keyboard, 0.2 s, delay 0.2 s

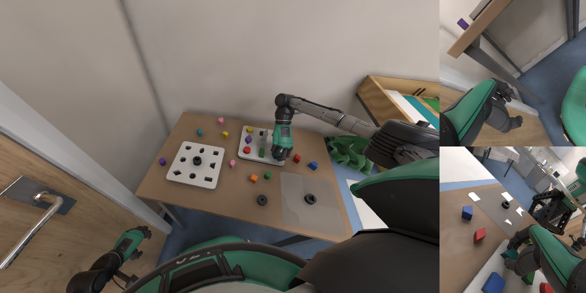R 268 511 373, 0 100 -2, -1 -2 -100, 19, tips 15 29 124, 23 61 125, 7 65 125, -10 41 61, -21 40 55. L -289 707 61, -1 100 -1, -21 -1 -98, 40, tips 15 -19 125, 21 -74 125, 4 -74 125, -12 -75 122, -27 -77 109. Base. Camera 1352, 1 78 63, 100 -2 0

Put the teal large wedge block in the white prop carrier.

R> x16 thumb -1 -2 0 middle 0 1 0 ring -1 1 -2 little 0 1 -1
